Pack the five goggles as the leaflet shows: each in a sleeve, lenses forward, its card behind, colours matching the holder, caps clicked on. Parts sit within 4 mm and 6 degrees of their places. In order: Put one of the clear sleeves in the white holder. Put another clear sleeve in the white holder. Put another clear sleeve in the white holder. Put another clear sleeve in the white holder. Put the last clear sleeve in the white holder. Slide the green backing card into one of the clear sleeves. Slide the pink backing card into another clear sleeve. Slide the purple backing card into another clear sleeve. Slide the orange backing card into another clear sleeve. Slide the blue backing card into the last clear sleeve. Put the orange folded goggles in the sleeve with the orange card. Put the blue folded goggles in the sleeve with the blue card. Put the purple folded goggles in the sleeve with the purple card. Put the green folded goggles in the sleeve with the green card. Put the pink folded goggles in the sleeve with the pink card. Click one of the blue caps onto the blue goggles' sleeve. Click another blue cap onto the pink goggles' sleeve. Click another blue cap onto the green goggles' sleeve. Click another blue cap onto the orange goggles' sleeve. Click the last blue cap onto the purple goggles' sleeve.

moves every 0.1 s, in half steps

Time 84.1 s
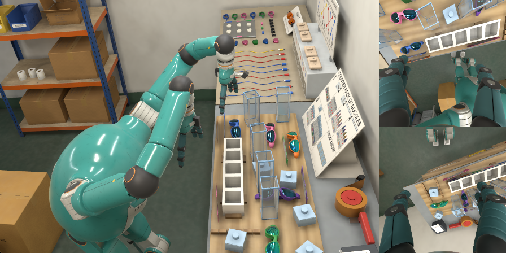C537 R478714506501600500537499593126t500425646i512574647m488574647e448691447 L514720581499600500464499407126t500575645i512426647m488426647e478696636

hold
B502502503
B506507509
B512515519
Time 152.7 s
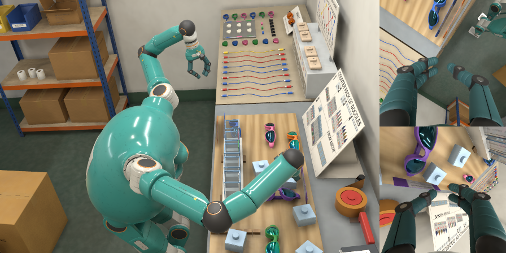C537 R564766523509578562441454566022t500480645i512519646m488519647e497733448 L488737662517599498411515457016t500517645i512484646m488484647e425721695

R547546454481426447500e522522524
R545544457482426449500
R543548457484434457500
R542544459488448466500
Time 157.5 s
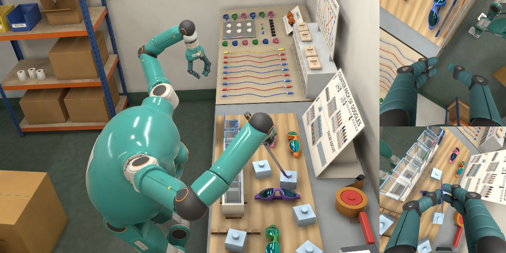C537 R538723520513577562587461531000t500492645i512506646m488505646e479708440 L488737662517599498411515457016t500517645i512484646m488484647e425721695

R428442509515570556500
R426448509514562550500
R426456509511546538500
R430466510507528523500
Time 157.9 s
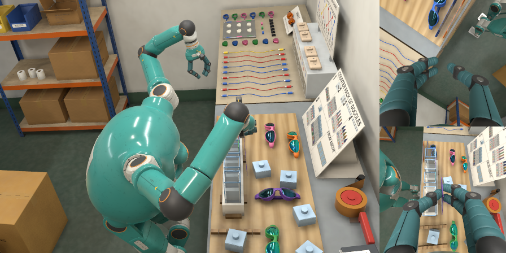C537 R522712522514575564599490489000t500492645i512506646m488505646e470704437 L488737662517599498411515457016t500517645i512484646m488484647e425721695

R450490508503514512500
R472508504
R488510501
hold
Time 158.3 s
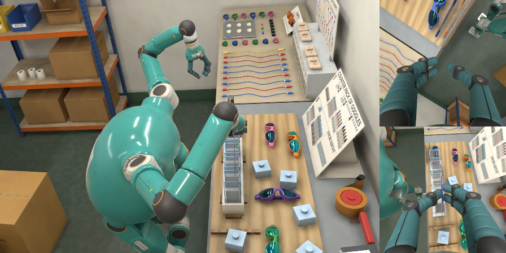C537 R516713523514575564599493486000t500492645i512506646m488505646e466704435 L488737662517599498411515457016t500517645i512484646m488484647e425721695

hold
R500500500
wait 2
R502514500500498498500
R503528497501496498500
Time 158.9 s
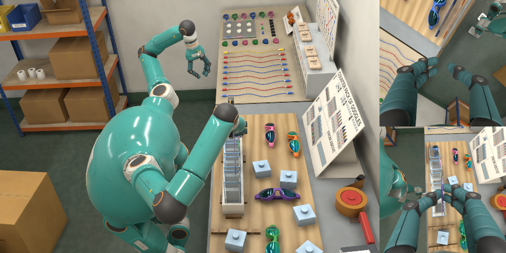C537 R516715523514575564599493487000t500492645i512506646m488505646e466704434 L488737663517599498411515457016t500517645i512484646m488484647e425721695

R507528496
R512520497
R516512500500498500500
R517504502
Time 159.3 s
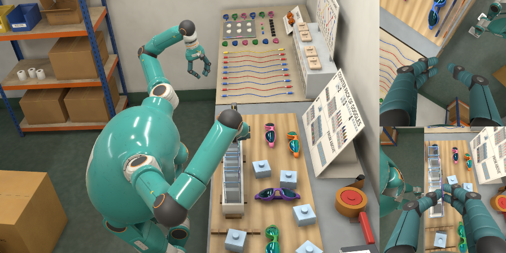C537 R519718522513575565599493488000t500492645i512506646m488505646e466706434 L488737662517599498411515457016t500517645i512484646m488484647e425721695

R511500504502496500500
R504500501508498498500
R501500487516498498500
R498502472520498499500
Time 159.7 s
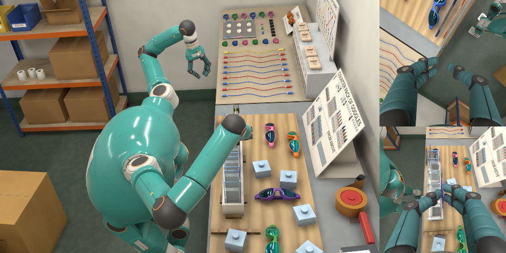C537 R520718521513569571599493490000t500492645i512506646m488505646e465707433 L488737663517599498411515457016t500517645i512484646m488484647e425721695

R498508464522498499500
R497514462524498498500
R496524464522500499500
R495536470518502500500
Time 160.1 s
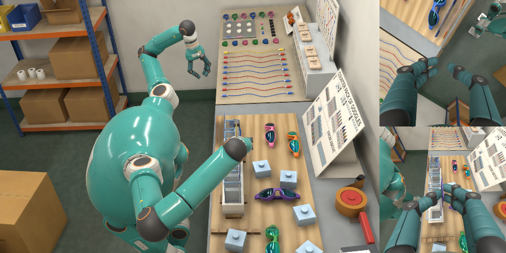C537 R519722513513557581599493489000t500492645i512506646m488505646e454712427 L488737662517599498411515457016t500517645i512484646m488484647e425721695

R495556479512502499500
R495576487506504501500
R494590493504504501500
R496596499502504500500
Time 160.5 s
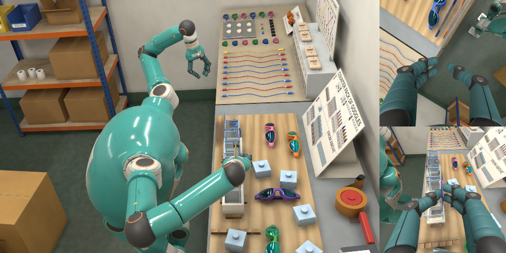C537 R518739511515552584599494486000t500492645i512506646m488505646e445715425 L488737662517599498411515457016t500517645i512484646m488484647e425721695

R498594500
R500582500
R500554500
R500528500
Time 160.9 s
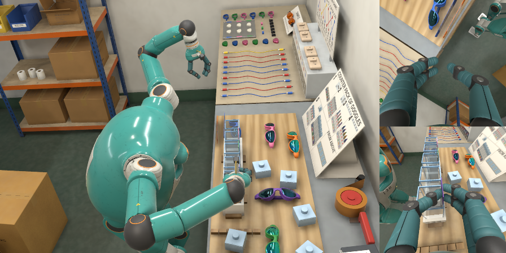C537 R518754511516552584599493485000t500492645i512506646m488505646e445716425 L488737662517599498411515457016t500517645i512484646m488484647e425721695

R500510500
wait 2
Rt500508496i500494497m500493497
Rt500503499i500498499m500498499
Rt500499500i500501500m500501500
Rt500498500i500502500m500502500
Rt500497500i500503500m500503500
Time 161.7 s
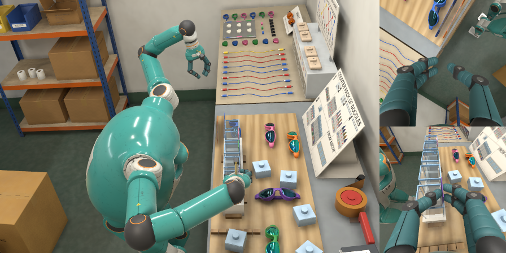C537 R518755511516552584599494485000t500490645i512508647m488507647e445717425 L488737662517599498411515457016t500517645i512484646m488484647e425721695

Rt500496500i500504500m500504500
Rt500492500i500508500m500509500
Rt500494500
hold
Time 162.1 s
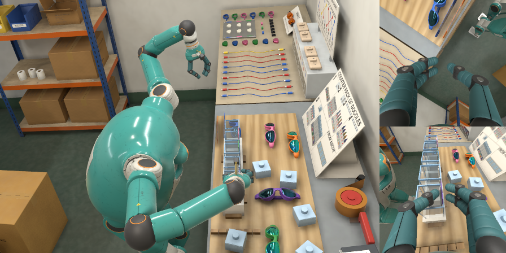C537 R518755511516552584599494485013t500484645i512514646m488514647e445717425 L488737662517599498411515457016t500517645i512484646m488484647e425721695

hold
hold
hold
R500496498
R495478497
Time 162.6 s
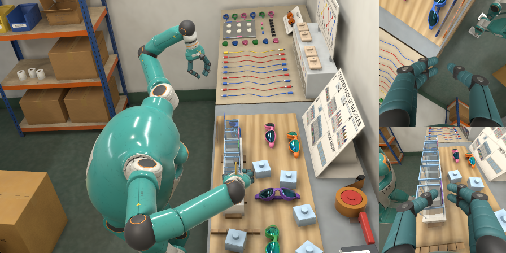C537 R518754511516552584599494485017t500483645i512516646m488516647e445716425 L488737662517599498411515457016t500517645i512484646m488484647e425721695

R490460502500498498500t500499500i500501500m500501500
R480454538494492485500
R471458577489484470500t500499500i500502500m500501500
R469468594482470451500
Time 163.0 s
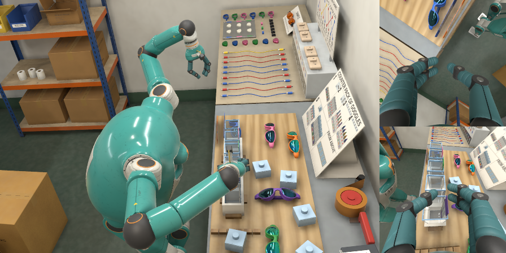C537 R514746519517554582598482492018t500482645i512517646m488517647e445715425 L488737662517599498411515457016t500517645i512484646m488484647e425721695

R469476596479460435500i500501500e554488512
R470484593474454426500
R470490591472450424500
R470498589472448426500
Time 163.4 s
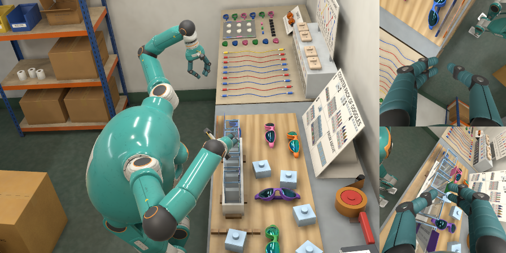C537 R508742539520561577572438530019t500482645i512518647m488518647e460712429 L488737662517599498411515457016t500517645i512484646m488484647e425721695

R473502584474450432500e586474543
R479504567479462447500
R484506547484472465500e561496533
R488506536487476472500e574536534
